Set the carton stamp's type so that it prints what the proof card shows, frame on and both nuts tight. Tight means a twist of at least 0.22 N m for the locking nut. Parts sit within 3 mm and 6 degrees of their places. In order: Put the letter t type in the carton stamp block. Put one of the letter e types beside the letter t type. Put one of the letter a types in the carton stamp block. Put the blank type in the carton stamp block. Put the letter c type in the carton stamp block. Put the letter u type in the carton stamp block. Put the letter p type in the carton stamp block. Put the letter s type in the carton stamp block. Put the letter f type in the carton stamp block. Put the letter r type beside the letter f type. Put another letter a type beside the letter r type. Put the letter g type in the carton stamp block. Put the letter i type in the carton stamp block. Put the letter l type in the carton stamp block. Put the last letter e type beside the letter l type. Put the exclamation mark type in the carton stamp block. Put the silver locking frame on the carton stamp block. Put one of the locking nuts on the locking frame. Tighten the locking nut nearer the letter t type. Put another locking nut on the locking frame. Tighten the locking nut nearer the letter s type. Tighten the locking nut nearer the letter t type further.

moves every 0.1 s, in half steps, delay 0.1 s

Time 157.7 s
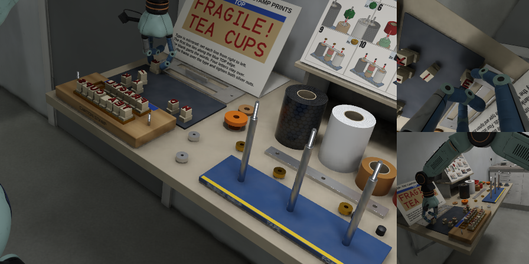C534 R488638535500600499566501575035t500528602i521512647m480512647e449533470

hold
Ri496497499m503499500
Ri494497499m505499500
Ri492496498m506499499
Ri490496497m507499498
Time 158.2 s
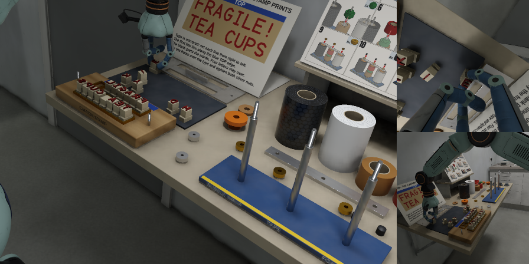C534 R488638535500600499566501575028t500528602i517508647m484509647e449533470

Ri489497496m508499497
Ri488499495m509499496
hold
hold
R500494500
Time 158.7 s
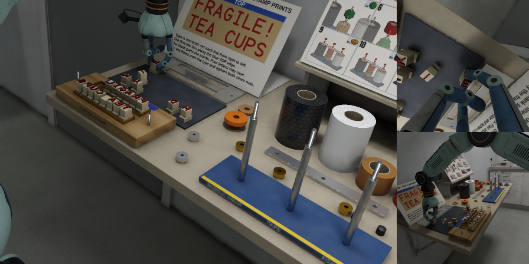C534 R488638535500600499566501575026t500528602i515507647m483509647e449533470

R499484497500498500500
R495472490498488499500
R486464477496474501500
R472458456492450500500
R459460435489428501500
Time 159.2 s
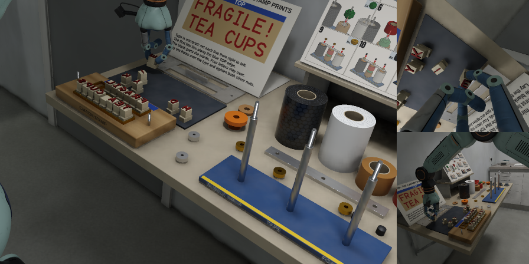C534 R485632531500600497554502584027t500528602i515507647m483509647e447529467

R449466421485412502500
R445476414482404505500
R444488411481402509500
R444496411480400511500
R448502417479408512500
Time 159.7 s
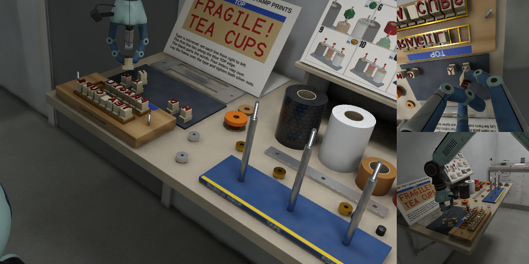C534 R471625509503599485473516595026t500528602i515507647m483509647e438513456

R453508427481418513500
R467512446486440512500
R478510468489464507500
R488506484494484505500
R495502494497496501500
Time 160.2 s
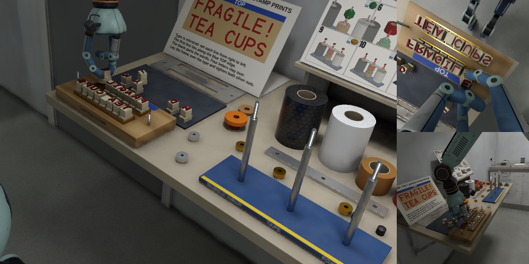C534 R462627494506597475425521563027t500528602i515507647m483509647e433507451

hold
hold
hold
R501504498504506495500
R502508494507512490500
R500508492507512492500
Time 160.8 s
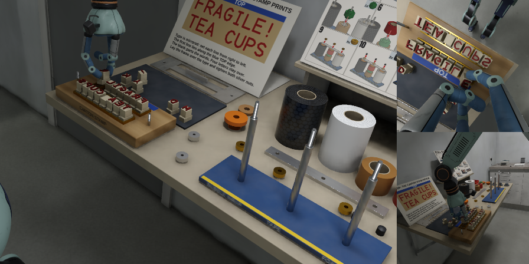C534 R461627494506597475426521564027t500528602i515507647m483509647e433507451

R499506496
R500506500
hold
R500504500
R499502502
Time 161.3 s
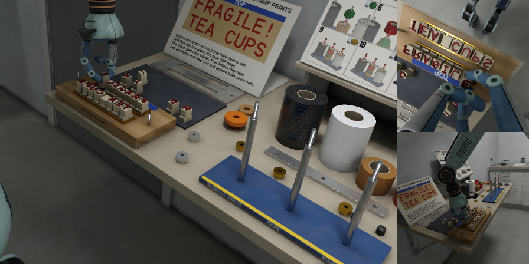C534 R461629493509597478430522568027t500528602i515507647m483509647e432507450

R499502504
R498500506
R501500504
R501500503
R502502501504500501500
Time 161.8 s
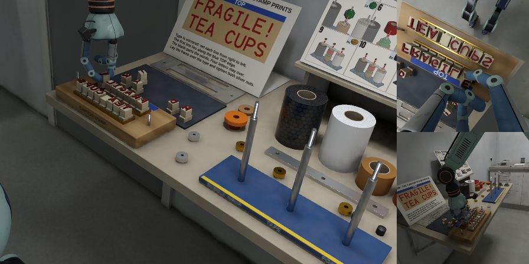C534 R461629494509597478430522568026t500528602i515507647m483509647e433507451

R501504498510500501500
R502504492515500505500
R505506491518500510500
R507506492520502517500
R509506490522502524500
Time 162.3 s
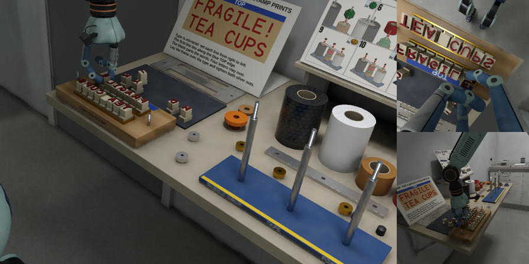C534 R462631493505599487430513570026t500528602i514507646m483509647e433505447

R509504492517502520500
R506502495510500509500
hold
hold
Ri507504500m494503500
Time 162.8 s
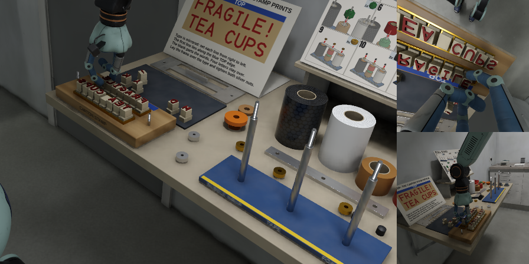C534 R463631491493600500430495571027t500528602i514507647m483509647e436504443

Ri507504499m492505500
Rm493504499
Ri508505500m494503500
Ri504503501m499501500
Ri502502501m501500500
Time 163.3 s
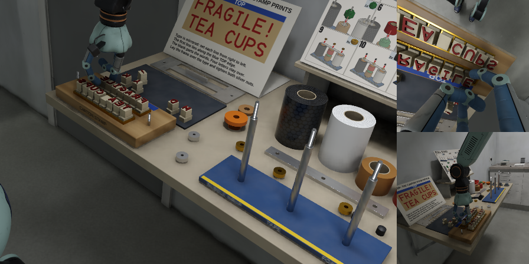C534 R463632491493600500430495571037t500528602i521511646m476513647e436504443

hold
Ri499500500
hold
hold
R500492500
R500484500
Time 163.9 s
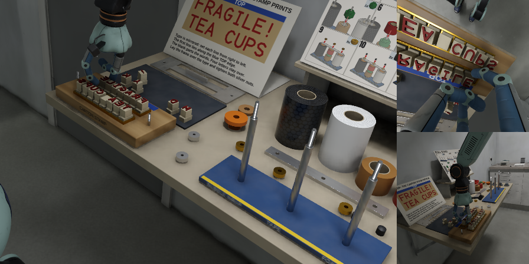C534 R463631491493600499430495571039t500528602i523513647m477513647e436504443

R500476500
R501472503500498500500
R507474511500486500500
R516480524503470499500
R530490545505446497500
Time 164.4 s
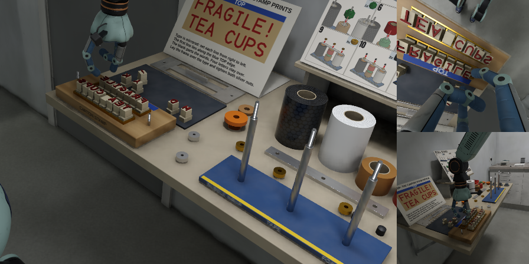C534 R464625493493600499425495566039t500528602i523513647m477513647e434502441

R544502562506422495500
R551514572504408495500
R552524577504404493500
R550528574504406493500
R546526567504414495500
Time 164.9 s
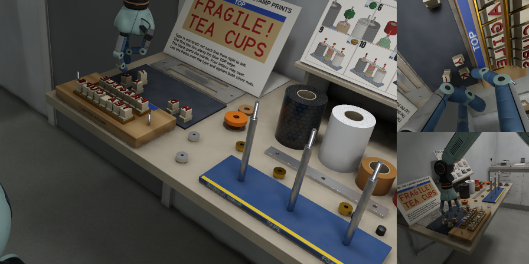C534 R477628510497600499400497495039t500528602i523513647m477513647e440511451

R535522550503436497500
R523516534503458497500
R510508516503478497500
hold
hold
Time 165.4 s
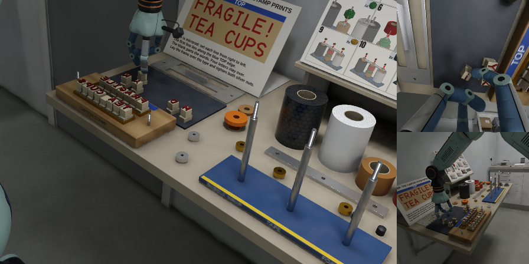C534 R484632520499600499412499452039t500528602i523513647m477513647e446520460

hold
hold
R502504501500498500500
R503510499500496500500
R501514498
R500518500
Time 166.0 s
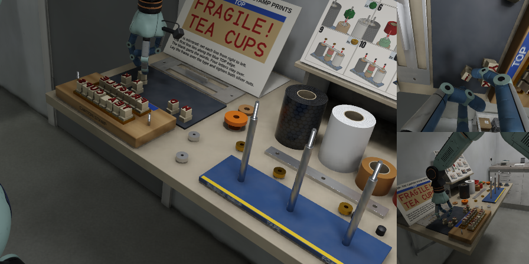C534 R484633520500600500413500451039t500528602i523513647m477513647e446521460

R500520500
R500518500
R500512500
R500508500
hold
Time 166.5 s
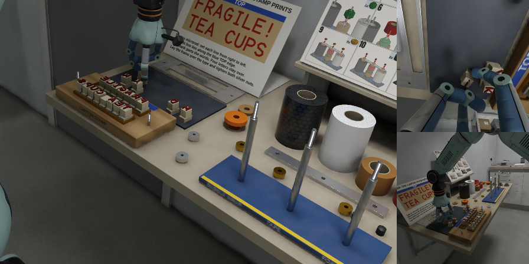C534 R484637520499600500413499451039t500528602i523513647m477513647e447523462

hold
hold
Ri492495500m509496500
hold
hold
hold
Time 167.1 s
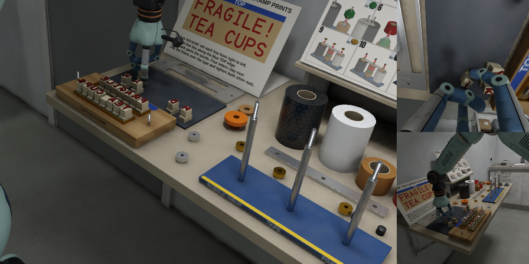C534 R484638520500600500413500451031t500528602i519511647m482511647e447523462

Ri496498499m503498498
Ri494498499m505497498
Ri492498498m506497497
Ri490498498m508498497
Ri490499497m509499497
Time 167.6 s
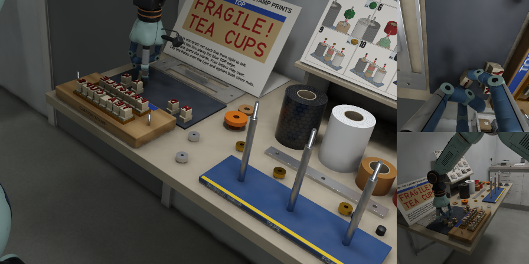C534 R484638520500600500413500451027t500528602i516508647m483508647e447523462

Ri490500496m511500496
hold
hold
R500494500
R500484500
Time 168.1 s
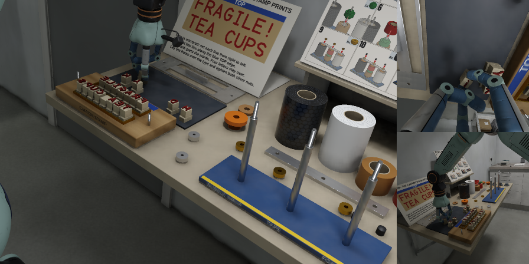C534 R484638520500600500413500451027t500528602i515509647m484509647e447523462

R496470499498502499500
R492460493496510499500
R477454480492530498500
R460454467489552496500
R445456454485572493500
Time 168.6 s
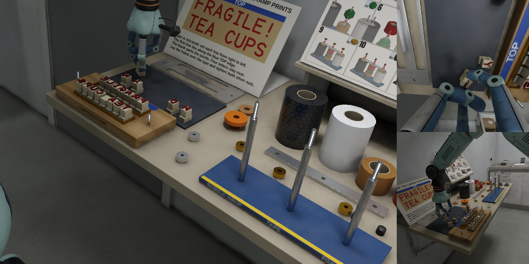C534 R481630518501600497408499461027t500528602i515509647m484509647e444518459

R434460444483588488500
R430474441482592484500
R432490443483590482500
R440504450486578483500
R452514458488562484500
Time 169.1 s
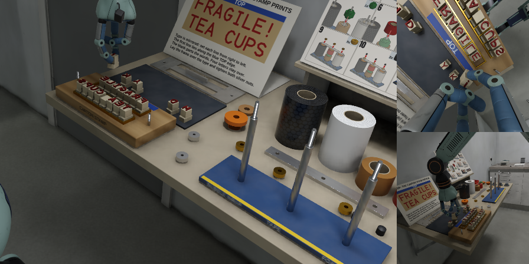C534 R464621503505598481407511536027t500528602i515509647m484509647e433508451

R470520474492540491500
R485522487495520496500
R495520496498506499500
R498516499
hold
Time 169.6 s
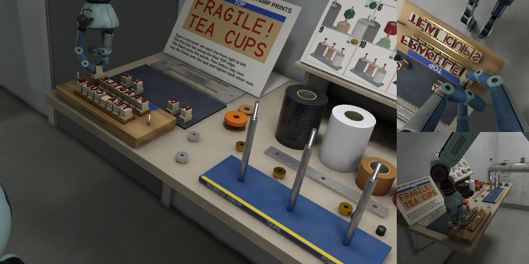C534 R457626497506596474425521562027t500528602i515509647m484509647e431508452

hold
hold
R502502501496498499500
R504506499493494496500
R504508499493494496500
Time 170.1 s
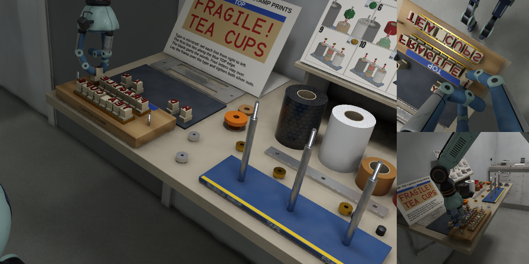C534 R457627497506596473424523561027t500528602i515509647m484509647e432508453

R503508499
R501508498
R501506498
R500504500
R497502501
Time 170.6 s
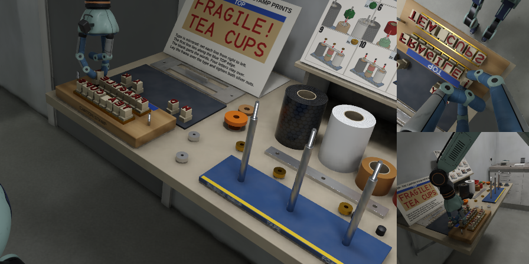C534 R458629497508595470423525559027t500528602i515509647m484509647e432510455

R497500503
R498500506
R501502504
R503502505
R502502501503500499500
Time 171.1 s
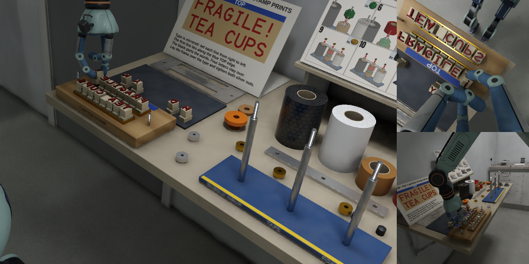C534 R458629498508595470423525559027t500528602i515509647m484509647e432510456

R501502498508500500500
R504504495515500505500
R505504491518500510500
R505506489521500515500
R507506490521502521500
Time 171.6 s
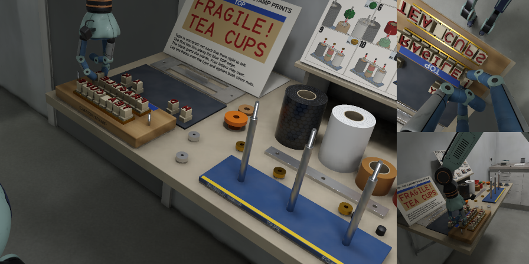C534 R458630497504598481422515561027t500528602i516509647m484509647e432508452

R509504492519502520500
R508502496510502514500
R503500499505500506500
hold
hold
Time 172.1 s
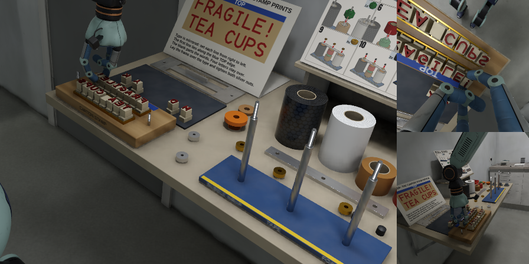C534 R459631495492599492422499563027t500528602i516509647m484509647e435506448

Ri508505500m492505500
Ri507504499m493504499
hold
Ri506503500m494503500
Ri502501500m498501500
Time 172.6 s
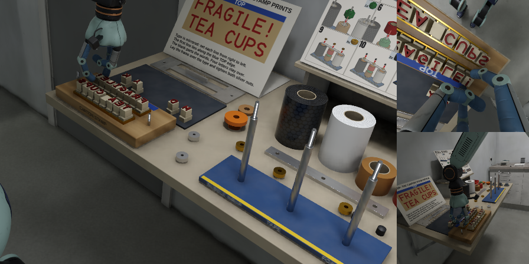C534 R459631495492599492422499563037t500528602i522512646m478512646e435506447

hold
hold
Rm501500500
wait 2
R500494500
R500486500
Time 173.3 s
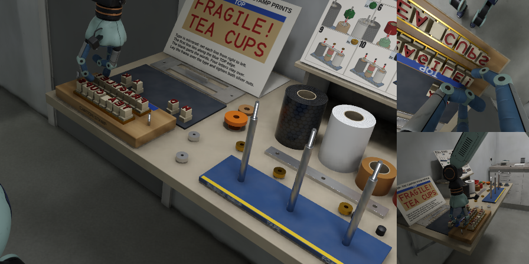C534 R459631495492599492422499563039t500528602i524513646m477513646e435506447

R500478500
R500474500
R503478503498502499500
R508486507499508497500
R528496517499526497500
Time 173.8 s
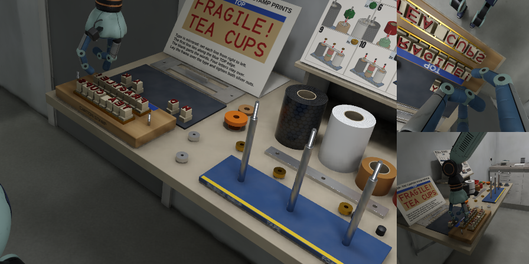C534 R459626496492599492423499563039t500528602i524513646m477513646e434504445

R551500530499544496500
R576500546498566493500
R595502559499584491500
R606510564499590491500
R607516567500592492500
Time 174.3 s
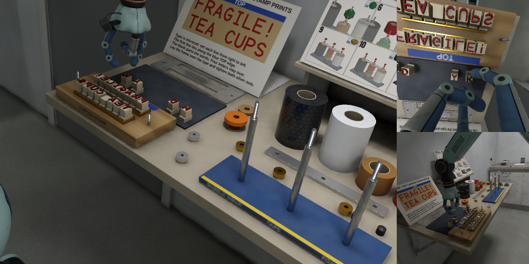C534 R475625505494600494461503592039t500528602i524513646m477513646e441511451

R610524570501594490500
R609530567503590490500
R600534562504582493500
R588532554504572495500
R562526538504552495500
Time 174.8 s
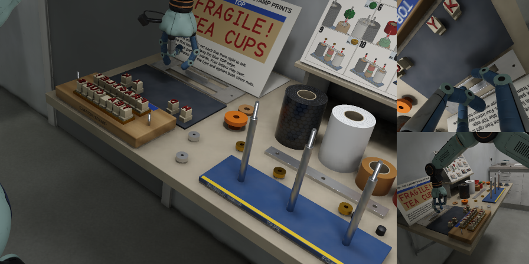C534 R504632523497600497542504591039t500528602i524513646m477513646e456532463

R537518524504532495500
R515508511503514497500
R505502504
hold
hold
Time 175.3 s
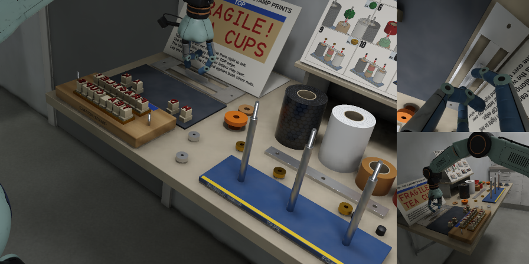C534 R514636528500600499565501576039t500528602i524513646m477513646e461543467

Ri510506500m491505500
Ri516509503m485509503
Ri516509503m484509503
Ri516509501m484509501
Ri513507499m487508499
Ri511507498m488507498
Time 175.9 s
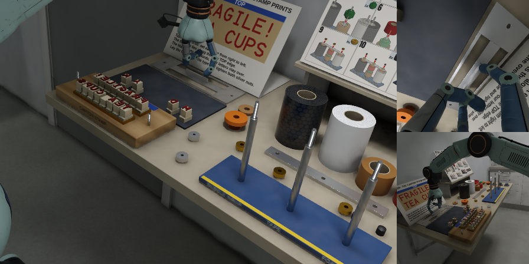C534 R514636528500600499565501576063t500528602i540523649m461522649e461543467

Ri510506498m489506498
Rm493504499
hold
hold
hold
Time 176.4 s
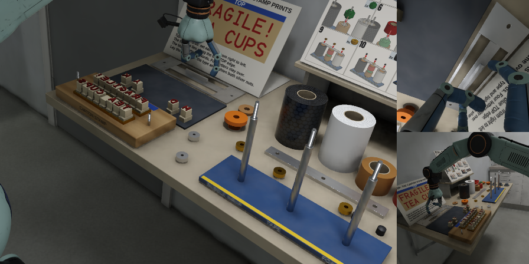C534 R514636528500600500565501576084t500528602i553530647m447530647e461543467

hold
R500506500
R500510500
R501514498t500499497
R501518498
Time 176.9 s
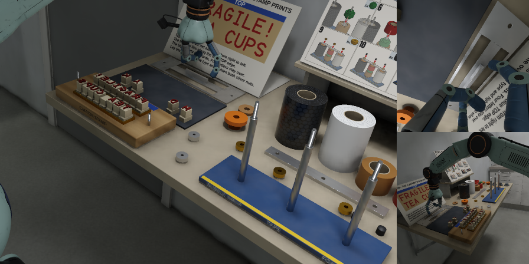C534 R514637528500600500565501576085t500528602i553531647m447531647e461543467

R500520500t500499497
R500518500t500499498
R500512500
R500508500
hold
